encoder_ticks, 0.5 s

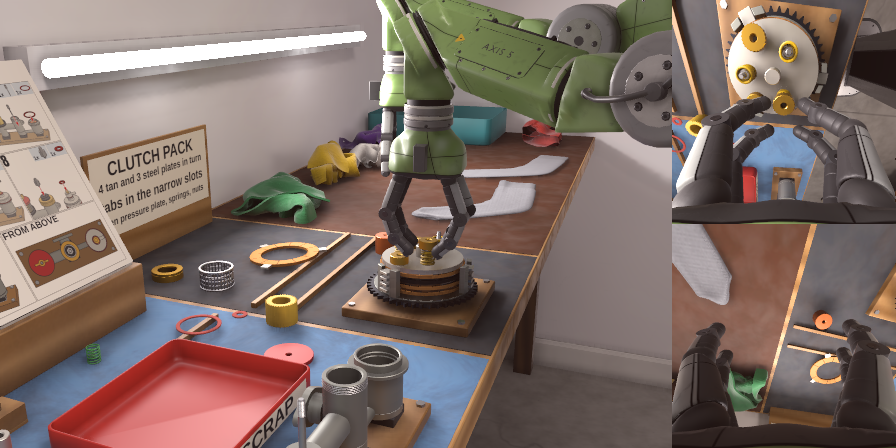R joints 21 -26 89 42 131 133 14, 455 -338 141, 1 0 -100, -12 99 0, 126, tips 18 -74 147, 18 74 147, -18 74 147, -18 -74 147. L joints -37 -39 86 55 46 -129 78, 361 -11 104, 0 0 -100, -100 8 0, 29, tips 18 22 147, 18 -22 147, -18 -19 146, -18 19 146. Torso joints 777. Base. Camera 248 833 391, 25 -92 -29, -96 -26 -1
2282,1757,3056,2530,3542,3558,2203,126,18,-74,147,18,74,147,-18,74,147,-18,-74,147,1632,1610,3026,2677,2575,583,2938,29,18,22,147,18,-22,147,-18,-19,146,-18,19,146,777,0,0,2048

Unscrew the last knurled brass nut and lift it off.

2282,1756,3057,2530,3542,3559,2203,126,18,-74,147,18,74,147,-18,74,147,-18,-74,147,1633,1704,2925,2715,2613,524,2312,6,18,15,147,18,-16,147,-18,-16,147,-18,15,147,777,0,0,2048
